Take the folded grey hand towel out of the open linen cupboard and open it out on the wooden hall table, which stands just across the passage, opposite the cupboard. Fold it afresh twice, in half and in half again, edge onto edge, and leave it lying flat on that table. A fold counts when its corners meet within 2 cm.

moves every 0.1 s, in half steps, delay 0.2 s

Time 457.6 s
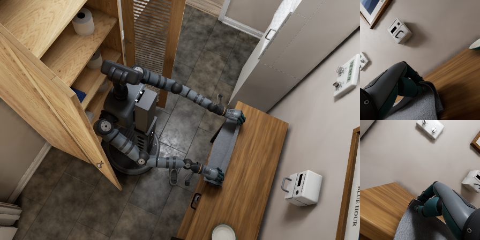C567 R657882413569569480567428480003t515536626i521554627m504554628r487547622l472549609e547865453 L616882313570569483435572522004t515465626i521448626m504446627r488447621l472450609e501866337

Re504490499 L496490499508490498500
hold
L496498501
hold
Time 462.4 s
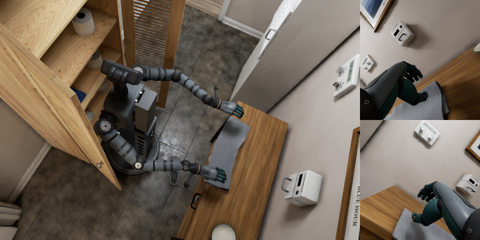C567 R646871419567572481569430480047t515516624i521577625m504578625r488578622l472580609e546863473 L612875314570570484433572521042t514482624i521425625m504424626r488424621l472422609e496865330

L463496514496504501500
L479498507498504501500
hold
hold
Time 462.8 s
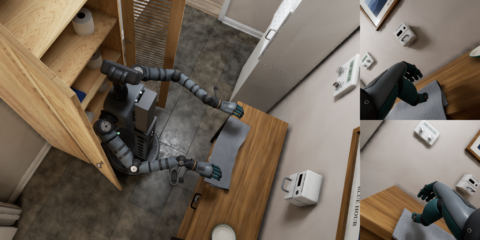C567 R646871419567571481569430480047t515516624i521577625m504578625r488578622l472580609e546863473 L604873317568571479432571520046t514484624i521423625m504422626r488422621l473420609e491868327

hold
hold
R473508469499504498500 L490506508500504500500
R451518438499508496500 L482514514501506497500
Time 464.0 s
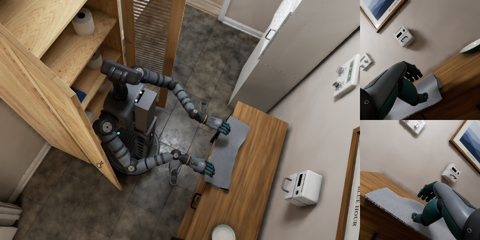C567 R623883389569566470560425474047t515516624i521577625m504578625r488578622l472580609e540877463 L596884323569567471439574526046t514484624i521423625m504422626r488422621l473420609e486879331

R474538460499504496500 L491534505499502496500e495508504
R479540469499504496500 L495536504e496504501
R486540475499504496500 L498536501
R490540482497502497500 L499536503499500498500
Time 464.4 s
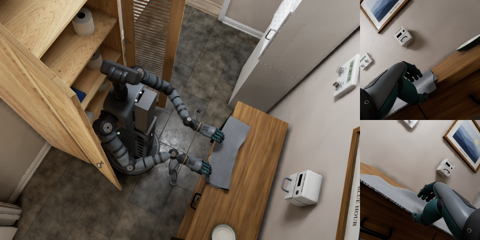C567 R618890381570563468557423473047t515516624i521577625m504578625r488578622l472580609e536883457 L595891324570565470441576526046t514484624i521423625m504422626r488422621l473420609e485882332

R493524492 L496522501
hold
R498498501
hold
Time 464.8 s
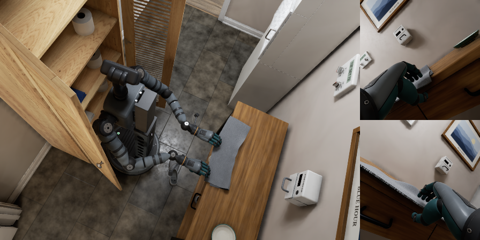C567 R617896378571562466556421473047t515516624i521577625m504578625r488578622l472580609e533886454 L595896324570564470441576526046t514484624i521423625m504422626r488422621l473420609e484885334

hold
hold
L500498500
R499498503 L502498499
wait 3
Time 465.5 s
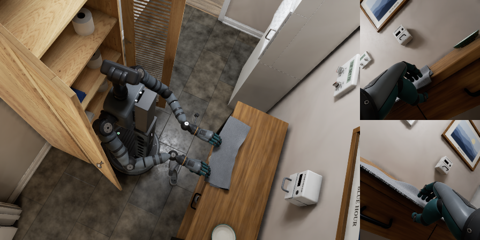C567 R617896378571562466556421473047t515516624i521577625m504578625r488578622l472580609e534886454 L595896324570564470441576526046t514484624i521423625m504422626r488422621l473420609e484884334

R510500497499500498500 L506500498
R521504493t500502500i500498500m500498500r500498500l500498500 L515504495498500501500t501498500i500502500m500502500r500502500l500502500
R518508492499500498500t500505500m500499500 L517508493497500499500t501494500
R513510494499500496500t500502500m500498500r500498500l500498500e505492484 L513512496499500496500t500497500m500503500l500502500
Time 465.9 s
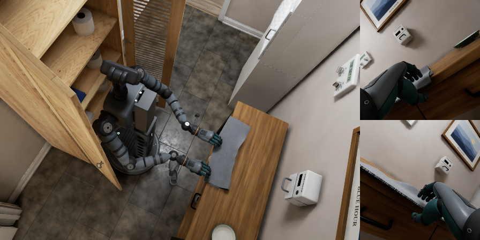C567 R620896378571561466555421473046t515516624i521577625m504577625r488578622l472580609e534885452 L597896323570564469441576526046t515483624i521423625m504423626r488422621l473420609e486884335

R506510498498500494500t500501500m500499500r500496500l500496500e505492490 L506514498498500494500t500498500m500501500r500503500l500503500
R502506499t501505499i500497500m500498500r500494500l500494500e504494492 L502512499t500495499i500504500m500503499r500506500l500506500
R500502500t500504500i500495500m500496500 L502506499499500496500t500497500i500505500m500505500r500504500l500505500e507496502
R502498499499500498500t500504500m500495500r500494500l500495500 L502500499498500494500t500496500r500505500l500505500e507494502
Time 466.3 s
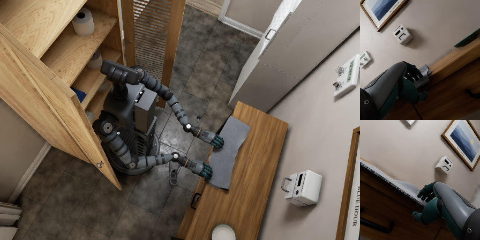C567 R622899377573559466553419474041t515520624i521575625m504576625r488574622l472575609e535884450 L599899322572562469443578525039t515479624i521425625m504425626r488426621l473424609e487884338

R502496499t500502500i500495500m500495500l500496500 L502498499t500497500i500505500m500505500r500504500l500504500
R502494499t500503500i500495500m500495500r500494500l500495500 L502498499t500497500i500505500m500506500r500505500l500505500
R502494499t500503500i500495500m500495500l500496500 L502496499t500497500i500505500m500506500r500505500l500505500
R502494499t500505500i500495500m500495500r500494500l500495500 L502494499t500497500i500505500m500506500r500505500l500505500
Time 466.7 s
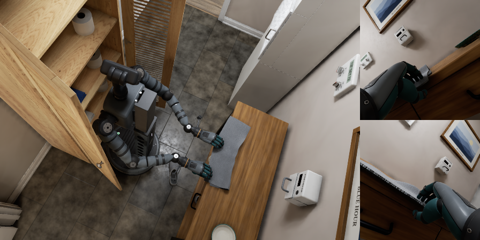C567 R623898376574558465552419474031t515524624i521570625m504570625r488568622l472570609e535884449 L600899322574560468445580524030t515475624i521431625m504430626r488432621l472430609e488884338

R502494499t500503500i500495500m500495500l501496500 L502494499t500497500i500505500m500506499r500505500l500504500
R502494499t500506500i500495500m500495500r500494499l501495500 L502496499t500496500i500506500m500506499r500505500l500505500
R502494499t500503500i500495500m500495500l500496500 L502494499t500496500i500506500m500506500r500505500l500504500
R502494499t500504500i500495500m500495500r500494500l500495500 L502494499t500496500i500506500r500505500l500505500
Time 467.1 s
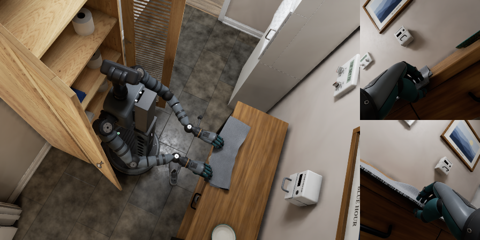C567 R623897376574558465552419475019t515530624i521563625m504563625r488562622l473563609e536883449 L601897322573560468445580524020t515471624i521437626m504436625r488438621l472437609e489883338

R502492499t500503500i500495500m500495500r500495500l500496500 L502494499t500496500i500507500m500506500r500505500l500504500
R502492499t500504500i500495500m500495500r500495500l500495500 L502492499t500496500i500507499m500506499r500505500l500505500
R500494500t500504500i500494500m500495500r500494500l500495500 L500494500t500495500i500508499m500506499r500505500l500505500
R498494501t500505500i500493500m500494500r500494500l500495500 L500494500t500495500i499509499m500506500r500505500l500505500
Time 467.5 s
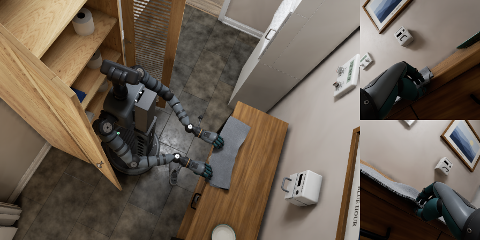C567 R624895375574558465552419474012t515532624i521559626m504559626r488557622l472559609e536882448 L602896321573560468445580524012t515468625i522441626m504441626r488444622l472441609e490882338

R498494501t500505500i500492499m500494499r500494500l500495500 Lt500494500i499507499m500505500r500505500l500505500
Rt500507499i499491498m500493499r500493499l500495500 L498496501t500494500i499502499m500506500r500505500l500505500
R498498501t500503499i499495498m500493499l500495500 Lt500492499m500507499r500505500l500505500
Rm500493499 Lt500492499m500507499
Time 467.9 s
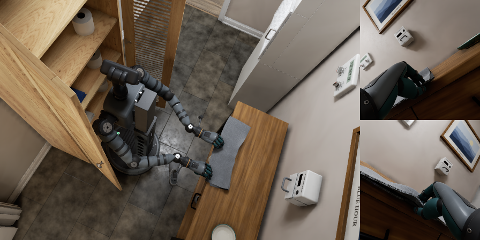C567 R624895375574558465552419474008t515532625i522556627m504554626r487551623l472552609e536882448 L602895321573560468445580524005t515465625i521444627m504446626r487449622l472448609e490882337

Rt500507498i500494498m500498498 Lt500491499
Rt501514497i500492498m501497498 Lt500493498i500506498m501504498
Rt501520495i499489497m501496497 Lt501488496i500510497m501506497
Rt501521494i499488496 Lt502482493i499513496m501508496
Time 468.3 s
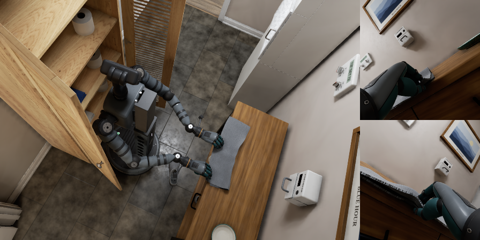C567 R624894375574558465552419475007t515532625i522554627m504552626r487549622l472549609e536882448 L602895321574560468445580524001t515462626i521443626m503448627r487451622l472451609e490882337

Rm500495497 Lt502481493
Rt502521493i499488495m500494497r501496498 L497502499
hold
hold
R499502503
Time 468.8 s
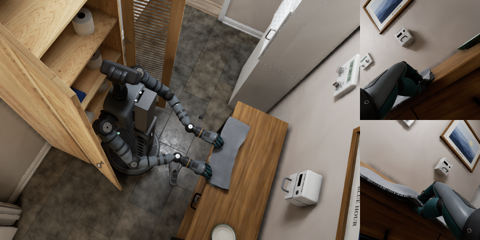C567 R624894375574558465552419475005t515533625i522555627m503552625r487549622l472549609e536882448 L602894321574560468445580524000t515461625i520445626m503448627r487452622l472451609e490882337

Rt501519494i498488496m501495498r501497499
Rt501512496i499494498m501501499r500503499l499505501
Rt500502498i499504499m500508500r501508500l499511501
Rt500496499i500512500m500512500r500512500l500518501
Rt500495499i499510498m500512500r501515500l501513499
Rt500495500i499509499r500509499l501507499
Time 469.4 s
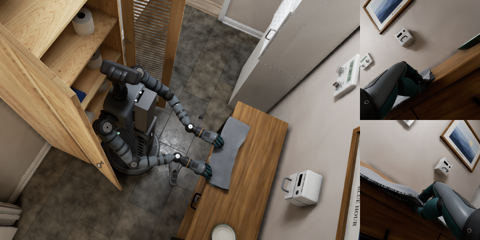C567 R624895375574558465552419475011t515533624i521559626m504558625r488556622l471559610e536882448 L602894321574560468445580524000t515461625i520445626m503448627r487452622l472451609e490882337

Ri500502499m500503500l501503499
Rt500499500r500501500
Rt500501500i500498500m500499500
R492496502t500501500
R489496504
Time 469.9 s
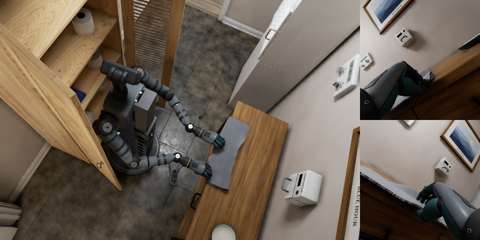C567 R624895375573558465553419474023t515528624i521566625m504566625r488565621l473567609e536882448 L602894321574560468445580524000t515461625i520445626m503448627r487452622l472451609e490882337

R489496506
R491496505
R492496502
hold
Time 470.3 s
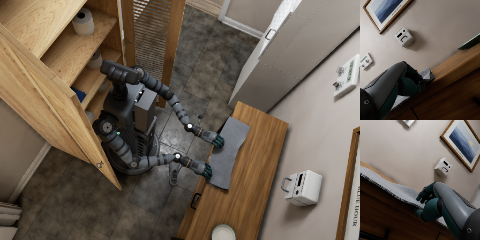C567 R623894376573558465552419475021t515529624i521565625m504565625r488566622l473568609e536883450 L602894321574560468445580524000t515461625i520445626m503448627r487452622l472451609e490882337

R498498501
Rt500501500m500499500r500499500l500499500
Rt500505500i500496500m500495500r500495500l500495500
hold
Rt500505500i500496500m500495500r500495500l500495500
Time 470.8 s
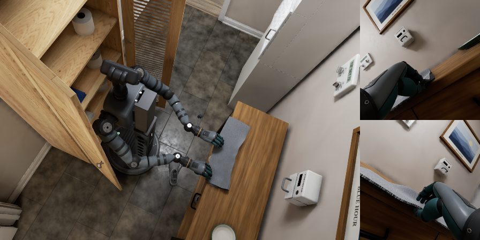C567 R622894376573558465552419474016t515531624i521563625m504562625r488563622l473565609e536883450 L602894321574560468445580524000t515461625i520445626m503448627r487452622l472451609e490882337

Rt500504500i500496500m500495500r500495500l500495500
Rt500504500i500496500m500495500r500495500l500495500
Rt500504500i500496500m500495500r500494500l500495500
Rt500505500i500495500m500495500r500494500l500495500
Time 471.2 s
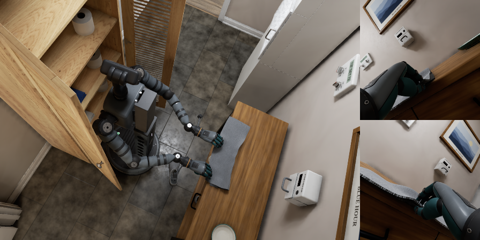C567 R622894376574558465552419474008t515535625i521559625m504557625r488558622l472559609e536883450 L602894321574560468445580524000t515461625i520445626m503448627r487452622l472451609e490882337

Rt500506500i500495500m500494500r500494500l500495500
Rt500507499i500494499m500493499r500494500l500495500
Rt500504499i500492499m500492499r500495500l500494500
Rm500497498
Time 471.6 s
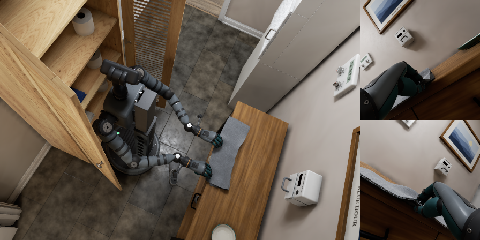C567 R622893376574558465552419474005t515535626i521557626m504554627r488551622l472553609e536883450 L602894321574560468445580524000t515461625i520445626m503448627r487452622l472451609e490882337

Ri500492498
Rt500510498i500496499m501495498
Rt501516496i500494498m501493498
Rt501521493i499491496m501492497
Rt501523492i499489495m501492496
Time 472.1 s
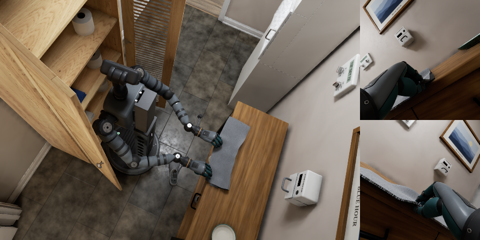C567 R622893376574558465552419475004t515534626i521554627m504552627r487548622l472549609e536883450 L602894321574560468445580524000t515461625i520445626m503448627r487452622l472451609e490882337

hold
Ri499488496
Rm500491496
hold
hold
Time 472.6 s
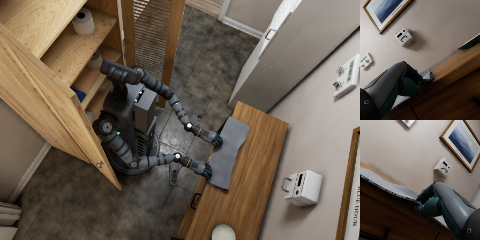C567 R622893376574558465552419475003t515535626i522555627m504553627r487548622l472549609e536883450 L602894321574560468445580524000t515461625i520445626m503448627r487452622l472451609e490882337

R502496499 L501496497
R505492496498500501500 L506490494497500499500
R511492494497500499500r500499499 L514488491497498497500t501484494
R515494493499500496500 L523484486499496496500t501489497i500507498m501505498
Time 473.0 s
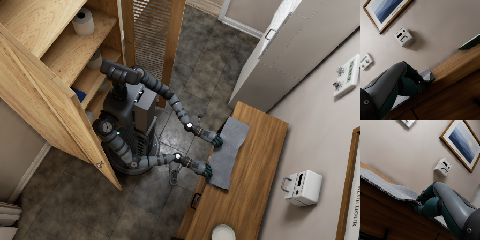C567 R623892376574558465552418475003t515535626i522554627m503552627r488548622l472549609e536882450 L603894321574559468445581523000t515462625i520446626m503449627r487452622l472451609e490881337

R518496492499500496500 L529486480498496494500t501485496i500506498m501504498
R520498489499500496500 L537492478498496492500t502483496
R522504491e510484484 L545502477498496494500t503477495
R503508501501500504500e499502509 L508506498500500500500m500501500
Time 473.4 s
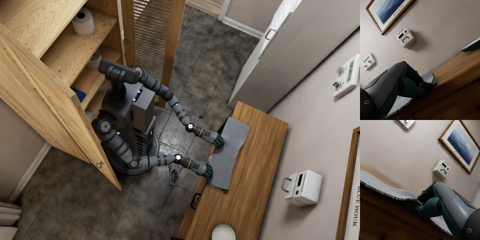C567 R625891374575555464550417476003t515535626i522554627m503552627r487547621l472549609e537880445 L604891320575558470445581521005t512474627i520453624m504454625r487453622l472451609e492879337

L508506498
hold
R502500499
hold
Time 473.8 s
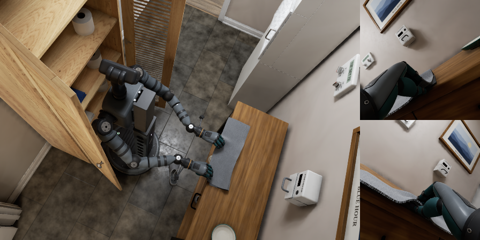C567 R625891375575556465551417476003t515535626i522554627m503552627r487547621l472549609e537881446 L604892320574561471443580521002t513470627i520453624m504454625r487453622l472451609e491879336

L511500494498502494500
L507496496
L505494496500504494500
L505488496498502492500
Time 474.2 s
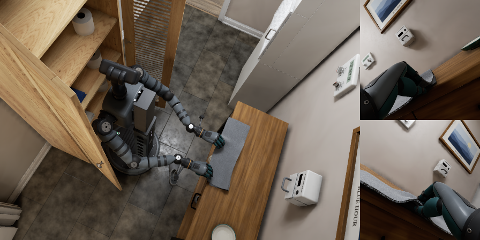C567 R625891374575556465551417476003t515535626i522554627m503552627r487547621l472549609e537881446 L604892320574560471444580522002t513470627i520453624m504454625r487453622l472451609e491879336

L506482498497502490500
L506482498497502490500
L506482498497500490500
hold
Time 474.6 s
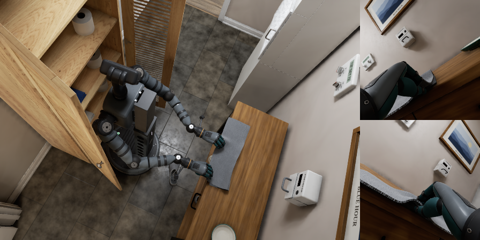C567 R626892374574557464551418476003t515535626i522554627m503552627r487547621l472549609e537881447 L604891320575558470446581522003t513471627i520453624m504454625r487453622l472451609e491880336

hold
L503492497499502498500
L503498497500502500500
L499500496500500500500
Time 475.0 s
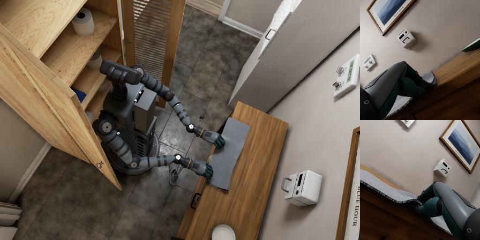C567 R626892374574556465551417476003t515535626i522554627m503552627r487547621l472549609e537881447 L604891320576558470446581522002t513471627i520453624m504454625r487453622l472451609e490880337

L496500495
R498500501 L492498496
L490498495
hold
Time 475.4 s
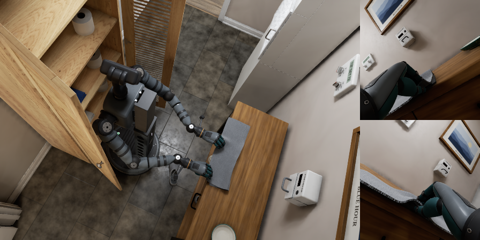C567 R626892374574557465551418476003t515535626i522554627m503552627r487547621l472549609e537881447 L603892320575559470446581522000t514465627i521451625m503451626r487453622l472451609e490880336

Lt502483495i500504499m501505498
L496496501t502481495
Lt502480494i500505498
Lt502479493i499506497m501506497
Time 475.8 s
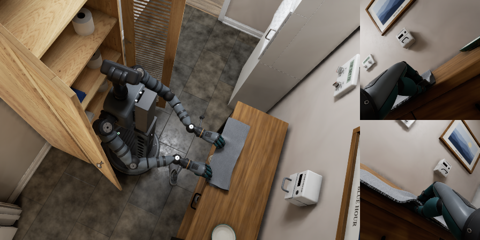C567 R626892374574557465551418476003t515535626i522554627m503552627r487547621l472549609e537881447 L602892320575558470446581522000t514465626i521450625m504451626r487453622l472451609e489881335

Lt502478493
L498490501497500499500t502478492i499508497
L498484501t503478492
L500486500499498496500
L502492499499498496500
